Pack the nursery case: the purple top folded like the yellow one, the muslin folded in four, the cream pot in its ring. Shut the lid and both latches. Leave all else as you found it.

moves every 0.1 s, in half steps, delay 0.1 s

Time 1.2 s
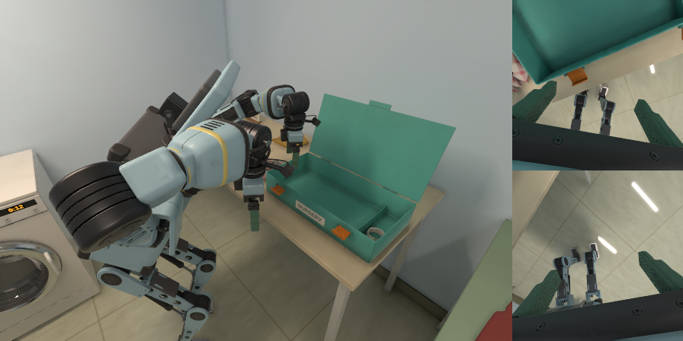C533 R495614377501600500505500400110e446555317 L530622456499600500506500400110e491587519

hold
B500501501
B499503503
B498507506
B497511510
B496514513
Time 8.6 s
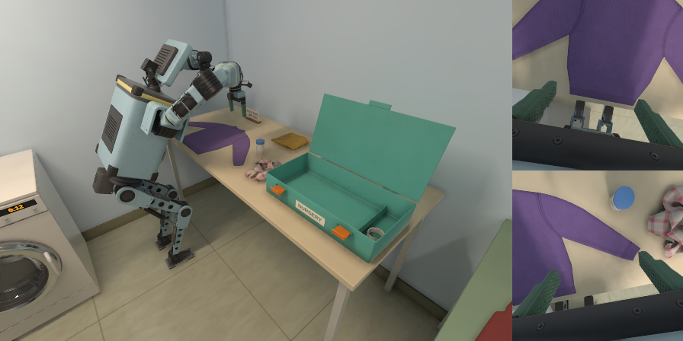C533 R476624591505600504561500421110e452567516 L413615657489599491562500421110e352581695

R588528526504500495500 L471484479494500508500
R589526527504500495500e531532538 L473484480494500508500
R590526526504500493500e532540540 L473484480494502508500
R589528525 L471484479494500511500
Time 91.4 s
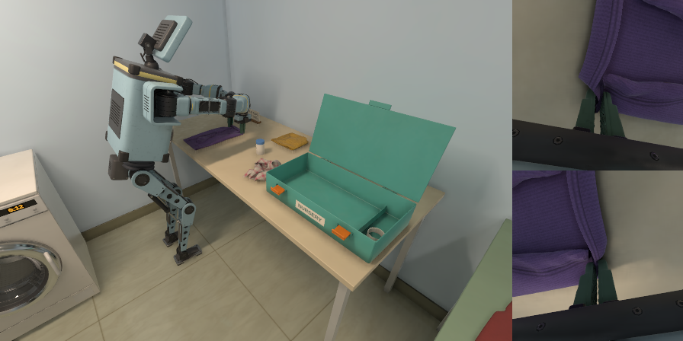C533 R471684658492599494579510561005e458613589 L446686686491599494422489439008e377612692

hold
L500516503
hold
hold
hold
L500514503
hold
L500516503
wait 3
R495500491501500498500 L491498498504500495500
R487482484504500495500 L484480492506500492500
R483468483506500492500 L482464487505500491500
R480460483506500492500 L480456486505500491495
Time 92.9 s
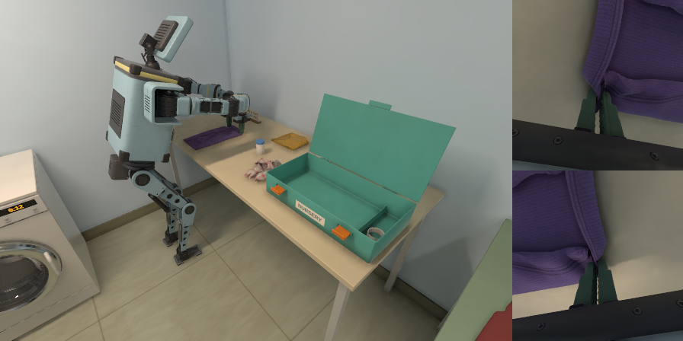C533 R469680656496600497579506561004e463611582 L444681685496600497421495439007e372610698

R481460482505500494500 L479458485506500492500
R484464484504500495500 L482464487505500494500
R491480490 L489480494
L497494497
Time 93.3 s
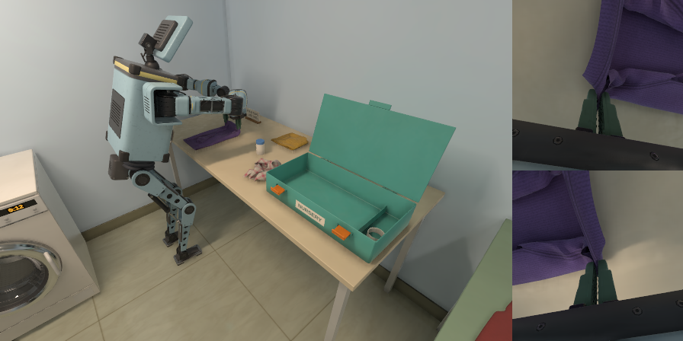C533 R465673653500600500579500561004e468607577 L440673682501600500421501439005e367606703

R499502502500500500500
hold
R500502500
hold
hold
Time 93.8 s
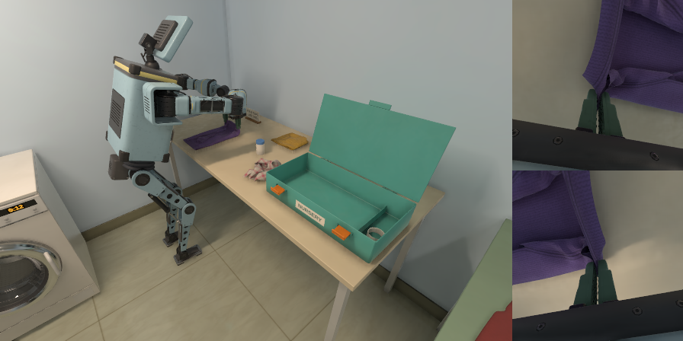C533 R465673653500600500579500561004e468607577 L440673682500600500421500439005e367606703

R501504498 L500504500
hold
hold
hold
R491486492501500498500 L489486494503500497500
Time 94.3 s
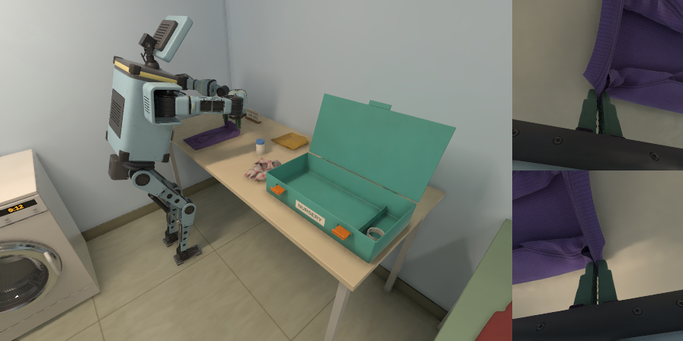C533 R466673653500600500579500561004e468607576 L440674682500600500421500439005e367606703

R480472486503500497500 L480472486504500495500
R476464482504500495500e514476480 L476466482504500495500e482476519
R476466482504500495500 L477468481503500497500
R478468482503502497500 L480468483503500497500
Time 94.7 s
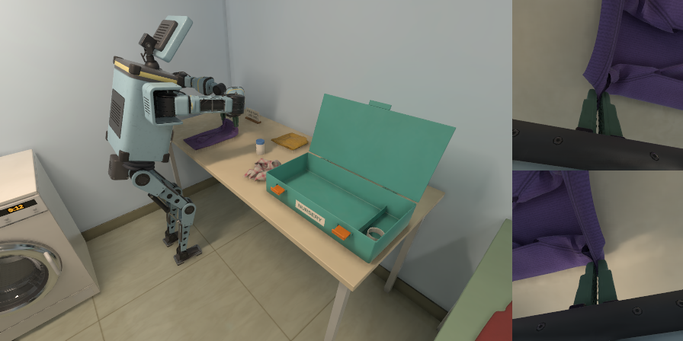C533 R460665649504600503579495561004e471603572 L435666678504600503421505439005e363602706

R477468484503500497500 L480468483503500497500
R477466484501500496500 L477466484504500495500
R477466484502500494500 L477466484504500495500
R477466484504500495500 L478468482503500497500
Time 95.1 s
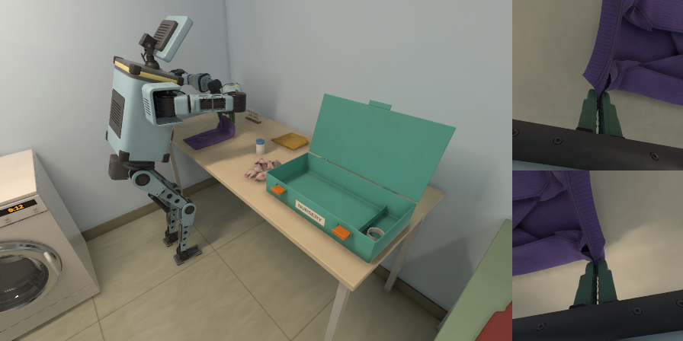C533 R456659646507600505579492561004e473600569 L431659675507600506421509439005e360598709

R480470483503500497500 L480470483503500497500
R488482490 L488482490
R495494496
hold
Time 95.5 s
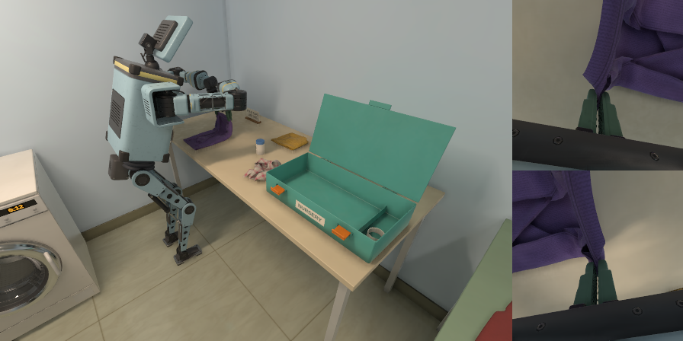C533 R453654643508599506579490561004e473598567 L428655673508599507422511439005e358596710

hold
hold
hold
R499500502
L500498500
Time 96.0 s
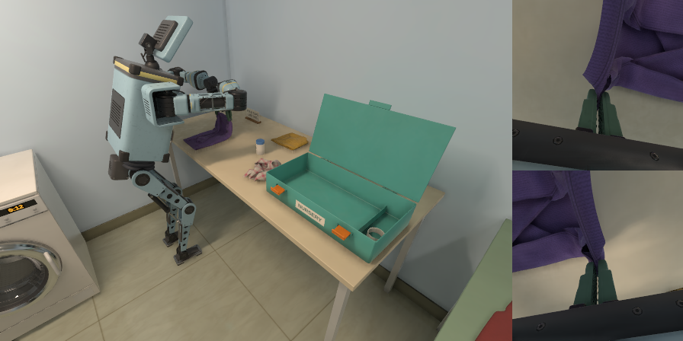C533 R453654644508599506579490561004e473598567 L428655673508599507422511439005e358596710

hold
hold
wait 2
B496500500
B484500500
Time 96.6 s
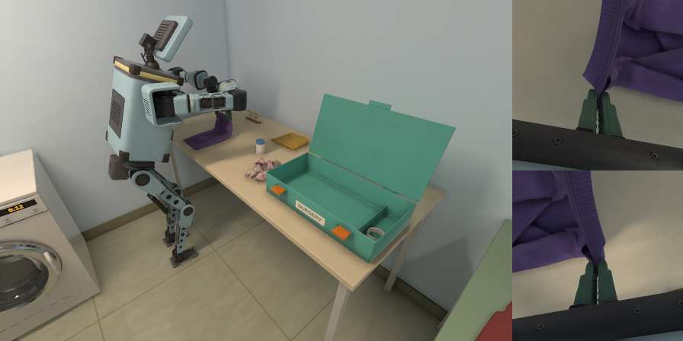C533 R453654644508599506579490561004e473598567 L428655673508599507422511439005e358596709

R497498497 L498500499 B468500500
B455500500
B450500501
B454500501
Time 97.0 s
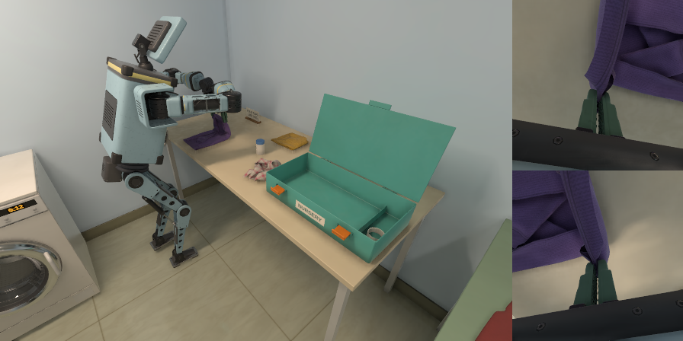C533 R441654634508599506579490561004e459598557 L416655663508599507422511439005e344596699

B465500500
B481500500
hold
hold
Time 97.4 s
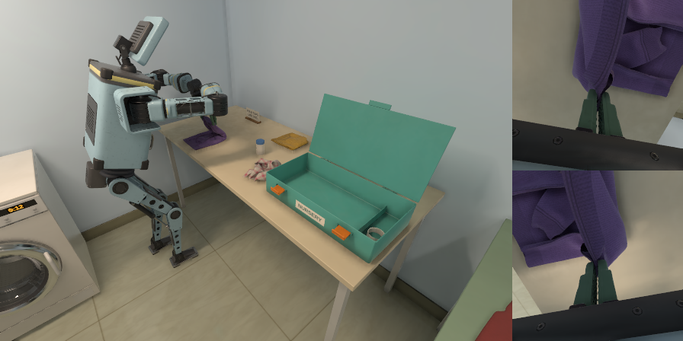C533 R430654626509599506579489561004e451598550 L405655655509599507422511439005e336596692

hold
hold
hold
hold
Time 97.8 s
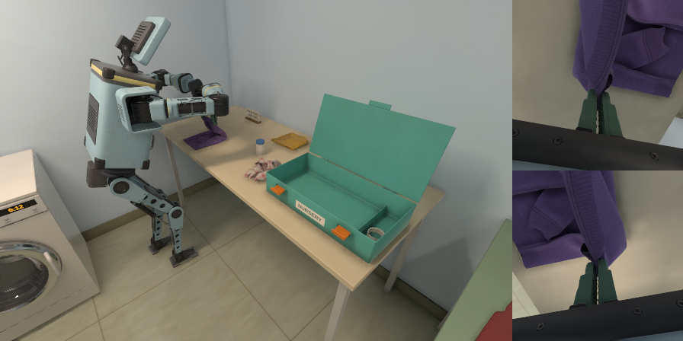C533 R431654627508599506579490561004e452598551 L406655656508599507422511439005e336596693

hold
hold
hold
hold
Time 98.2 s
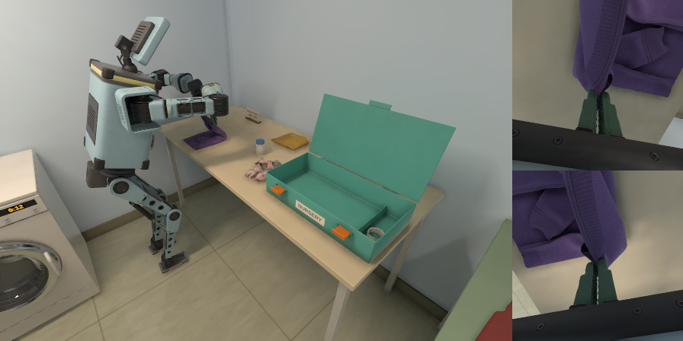C533 R431654627508599506579490561004e452598551 L406655656508599507422511439005e336596693

R489512491506500492500 L491512492506500492500
R480524483513500485500 L480522483513500485500
R477526478515500482500 L475526480515500482500
R477524478517500480500 L475524480517500480500
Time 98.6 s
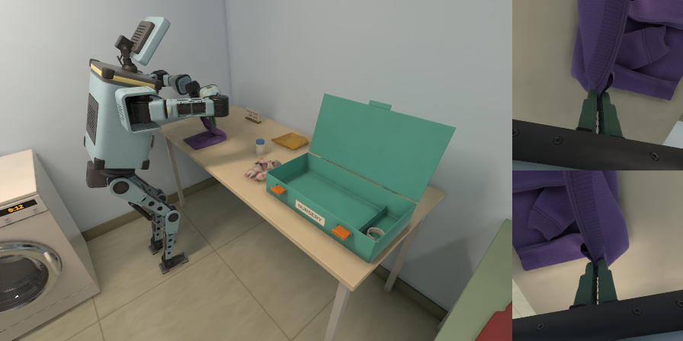C533 R427658624518598513577478560004e452599548 L403659653518597514423523440005e334598694

R475524480517500480500 L476526482515500482500
R477526481515500482500 L477526481513502482500
R478528482511500483500 L478528482513502482500
R480528483510500485500 L480528483513500485500
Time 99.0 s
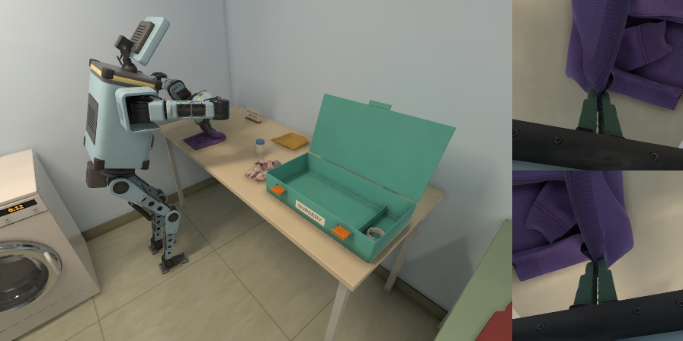C533 R423663620530593523573462557004e452603546 L398664649530593523427538444005e332603694

R479530485512500486500 L480530486512498486500
R480530483512500486500 L480530486512500486500
R482530485512500486500 L480530483512500486500
R482528487510500488500 L482528485512500486500
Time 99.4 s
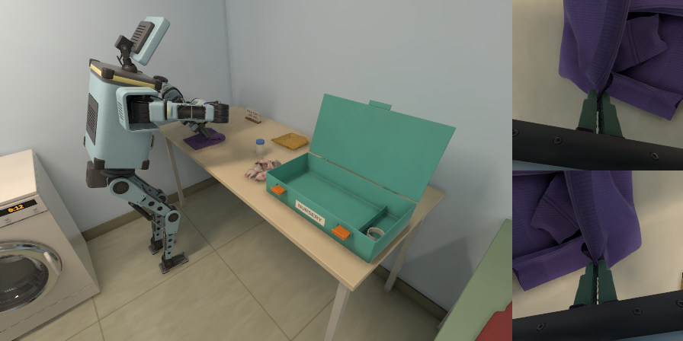C533 R418670617540586531568450553004e451609547 L394670646540586531432550447005e332609693

R488518490505500491500e494510511 L489518491
hold
L500500500500500500500
R502500501500500500500 L500500500
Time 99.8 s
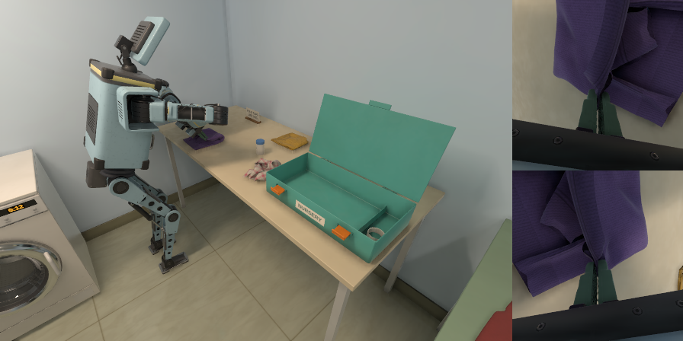C533 R416673615544583534565444551004e450610548 L392673644544583534434556449005e332612692

hold
hold
hold
R494508495504500495500 L495508496504500495500
R488516490506500492500 L489516491506500489500e505514494
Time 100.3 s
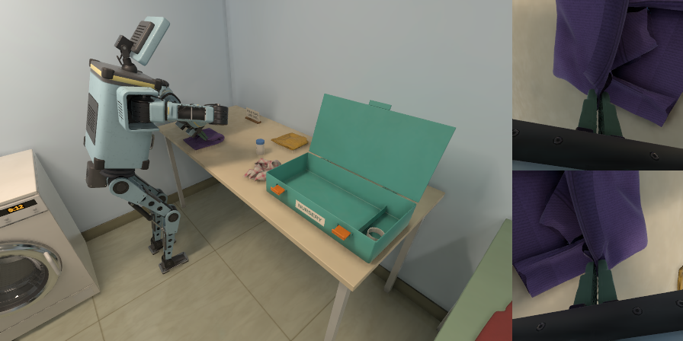C533 R416674614546581536564442550004e450611549 L391675644546582536435558450005e332612692

R485520487508500491500 L486520488507500488500
R485520490508500491500 L486520488508500491500
R485520490508500491500 L486520488508500491500
R488518490508500491500 L488518490508500491500
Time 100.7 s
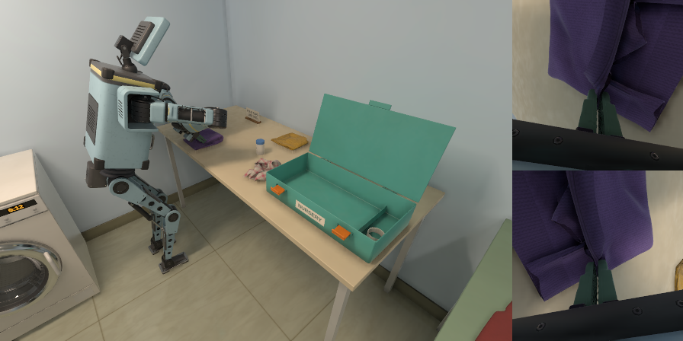C533 R413678612551576539560436547004e448617550 L388678642551576539440565453004e334617690

R492510494 L489512494505500494500
R497504497
L500500500
hold
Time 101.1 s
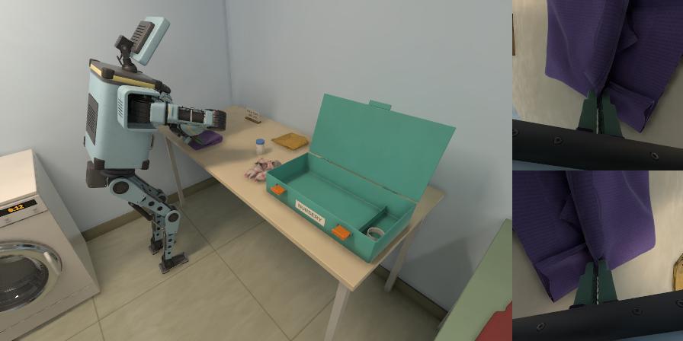C533 R412679612553574541559433545004e447618551 L387680641553574541441567455004e334619689

hold
hold
hold
L500500503
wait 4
R500500500500500500514 L500500500500500500513
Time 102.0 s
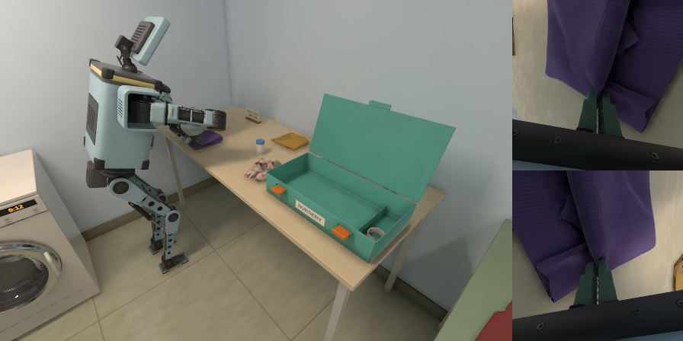C533 R412679612553574541559433545004e447618551 L387680641553574541441567455004e334619689

hold
hold
hold
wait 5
R489496491 L489496491
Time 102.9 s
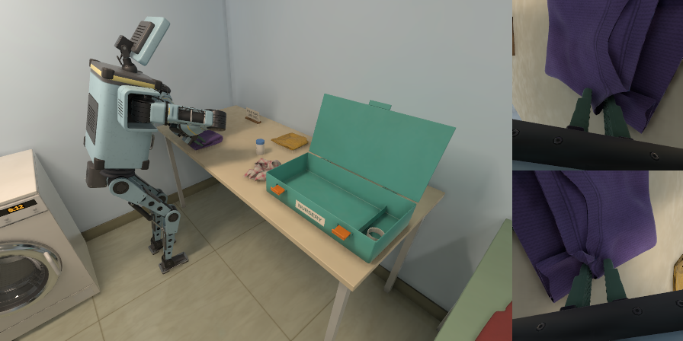C533 R412679612553574541559433545018e447618551 L387680641553574541441567455017e334619689

R480490483 L478492482
R475488480501500498500 L474490478
R475488480 L474488478499498502500
R475482480496500502500 L474482478496498505500
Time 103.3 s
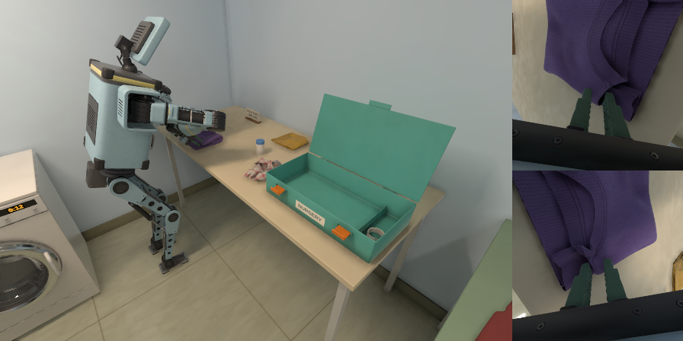C533 R407677607553574542559433545018e446620552 L382678637553575541441567454017e334621688

R474474478493500505500 L473474480495500506500e510494498
R473470480495500506500e499492510 L473472480495500506500e510492498
R477472481494500508500e501488506 L476472482494500508500
R492470488488500514500e512480489 L488470495490500515500
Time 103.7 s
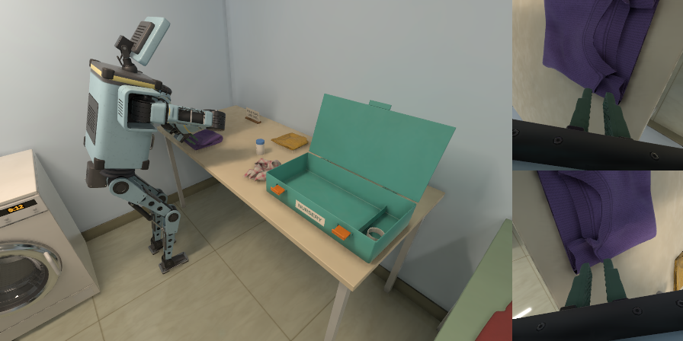C533 R401671603549578538562438548018e445619554 L376671632549579537438562451017e336620687

R508472494483500520500 L498470512485500521500
R515470497481500523500 L502470517482500524500
R515468497481500523500 L502470517481500523500
R514468496482500524500 L503468515481500523500
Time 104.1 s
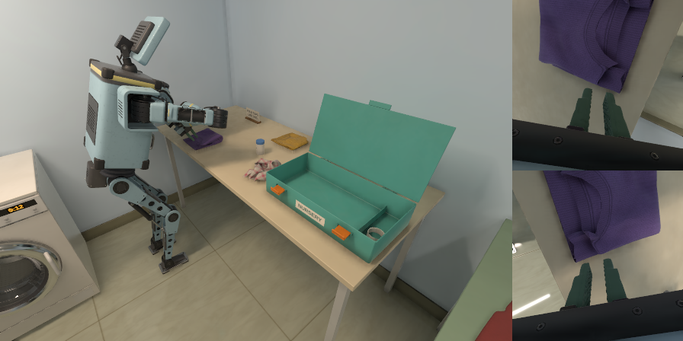C533 R403664602535590527570456555018e450613547 L376665635534590527429544445017e331612693

R514468496482502524500 L502466517481500523500
R515468497481502523500 L502468517482500524500
R514468496481500523500 L502468517482500524500
R514466496481500523500 L503466515481500523500
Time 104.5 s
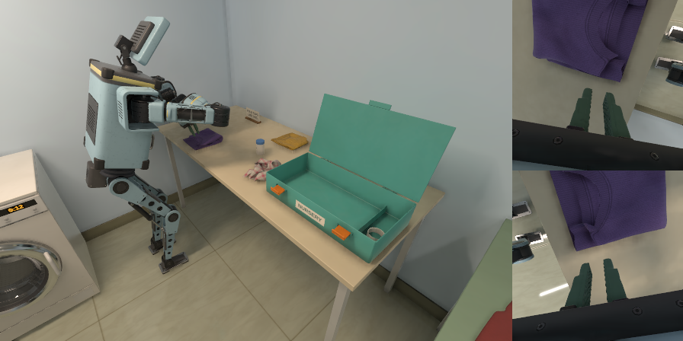C533 R407656601516598512577480560018e453607541 L377656639515598512423519440017e326605696

R514468496484500523500 L501468514482500522500
R507482498490500515500 L501480508488500514500
R503494500
hold
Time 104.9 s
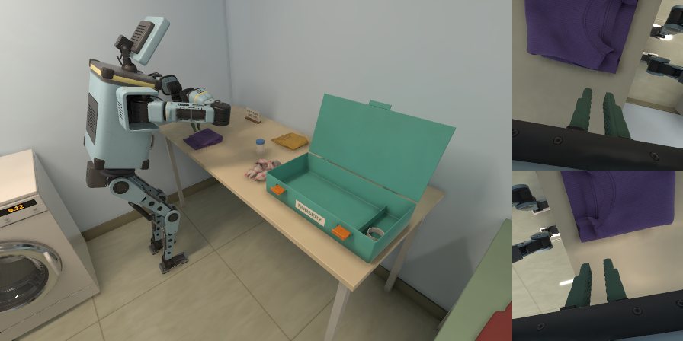C533 R408652600507600506579491561018e454605539 L377653641507600505421508439017e324602698

hold
hold
R503508503499514502534 L502508501497486500534
R505514507499528504500 L506514502494472501500
R504518508501534506500 L507516504494466501500
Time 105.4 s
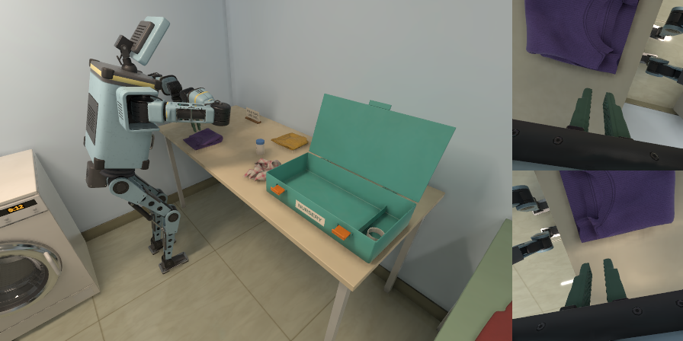C533 R409653601506600505583492555027e454606539 L377654641506600504426507433026e324604697

R504516508502534507500 L509516502494466501500
R506516508502534507500e499508494 L507518501494466501500e498508499
R506516508501534506500 L509516502494466501500
R505516507501534506500 L507516504494466501500
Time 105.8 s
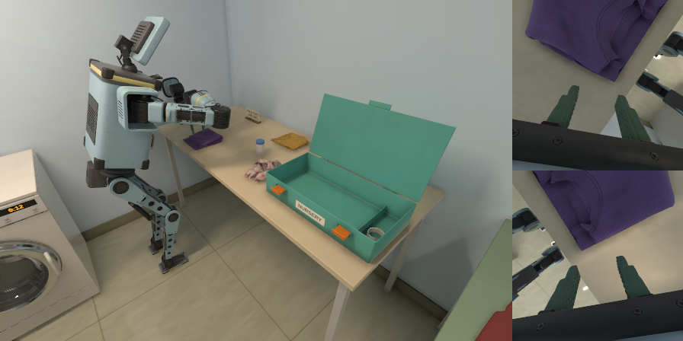C533 R410657603503600505595496532052e454609538 L379658641505600501446504416051e324606697

R504516508501534506500 L509516502493466499500
R505516509501534506500 L509516502493466499500
R505516509502534507500 L509516502494468501500
R504516508502534507500 L507516504493468502500
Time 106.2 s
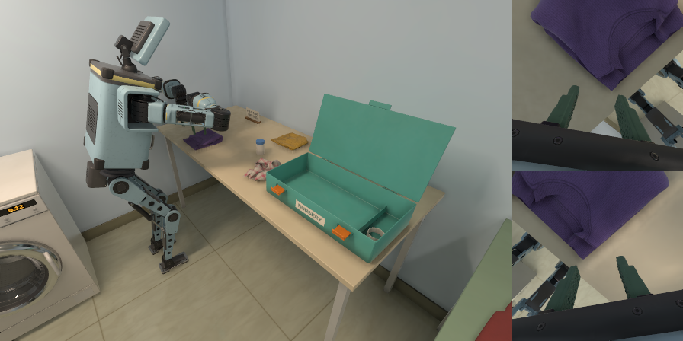C533 R411661604499600505600501506052e453612537 L381661642505600498470499405051e323610697

R505516507501534506500 L509516502493466502500
R505516509501532506500 L507516501494466501500
R505516509501532506500 L509516502493468499500
R504518508501534506500 L509516502493466499500
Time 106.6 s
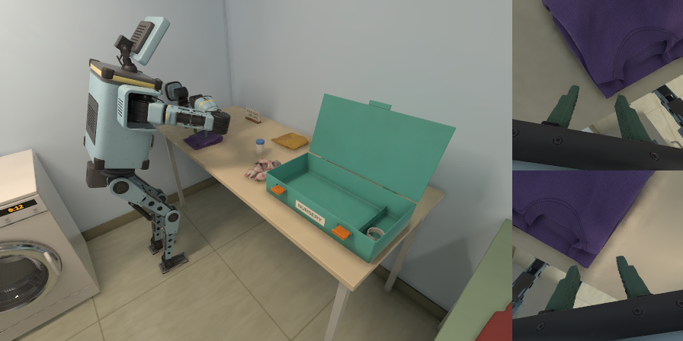C533 R412665606495600506597506477052e452616536 L383665642505600493498493400051e321613696

R505516509501534506500 L509516502494466501500
R506516508501534506500 L509516502494468501500e497508500
R506516508501534506500e498510493 L509516502494466501500e494508501
R504516508501532506500e498508493 L507516504494466501500e494512498
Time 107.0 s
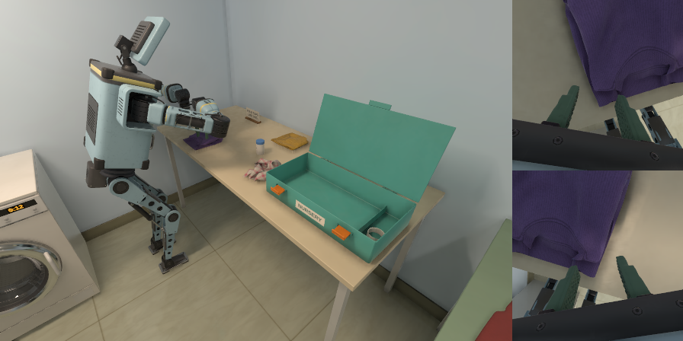C533 R413668608493599508589510455052e451619535 L384669643506599491521490403051e321616696

R505516509502532504500 L509516502493468499500
R505518509502534507500 L509518502494468501500
R505516509502534507500 L509516502494466501500
R506516508501534506500 L509514502493466499500
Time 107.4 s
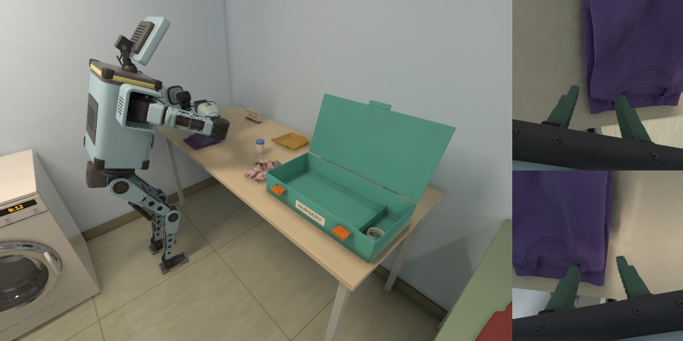C533 R414671610491599511574515434052e450623533 L386672643509599488545486412051e319619695

R506514508501532506500 L507514504494468501500
R503508505500518503500 L506510502497482500500
R502502501500506500500
L500500500500500500500
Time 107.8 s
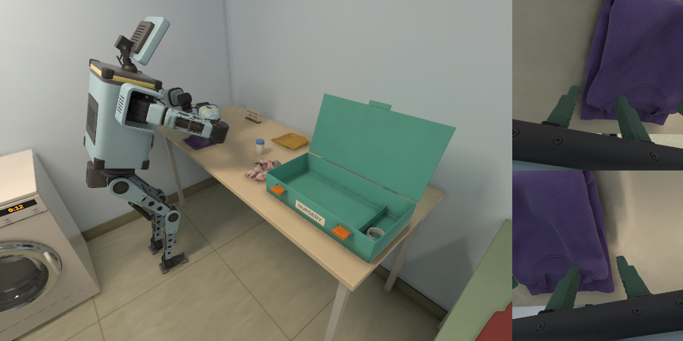C533 R415674612490599513560517422052e450624533 L388675644511599487560483422051e318621695

hold
R500502500 L500502500
R500512500 L501512498
R497522500 L500522497
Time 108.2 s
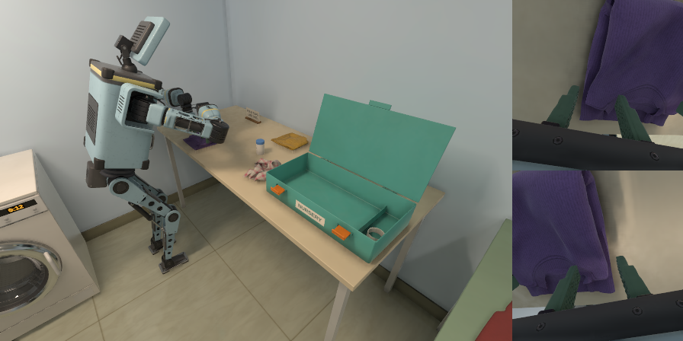C533 R415675612490599513560517422052e449625533 L388676644511599487560483422051e318622694

R497526500502498501500 L501524498
R497526500 L500524500498498499500
R500526500 L500526500
R499524502 L500524500
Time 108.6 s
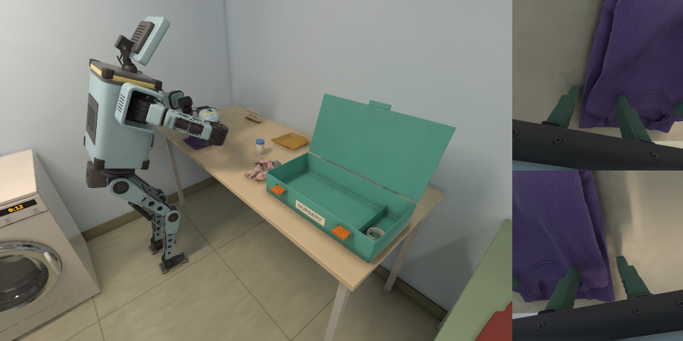C533 R415681612489598514561517423052e448628532 L388681644511598486561482423051e317624693

R499514502 L501514498
hold
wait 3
R500502500 L500502500
R500506500 L500506500
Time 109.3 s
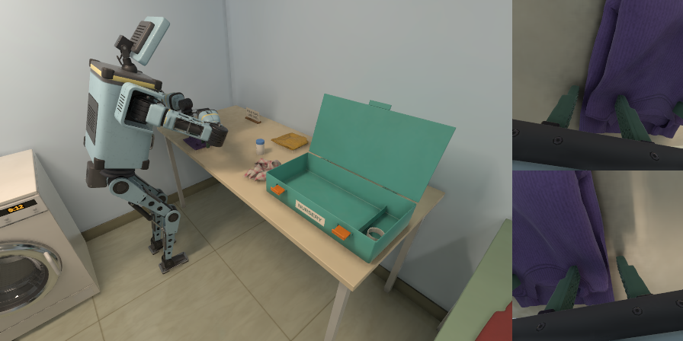C533 R415682612489598514561518423052e448629532 L388683643511598486561482423051e317625693

R499508502 L501508498
R499508502 L501508498
R499510502 L503508500
R500510500 L503508500
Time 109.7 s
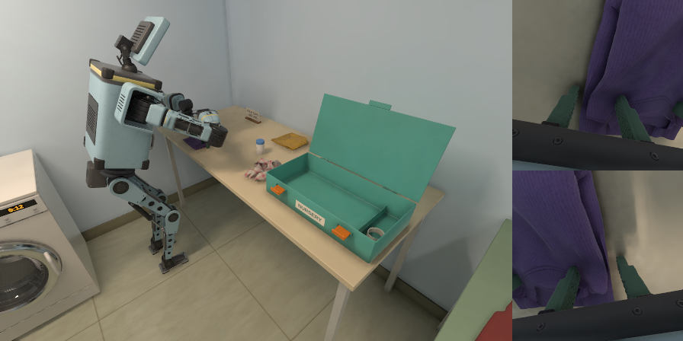C533 R415684612490598514561518423052e447629532 L388685643511598486561482423051e318626693

L501510498
hold
hold
L501508498
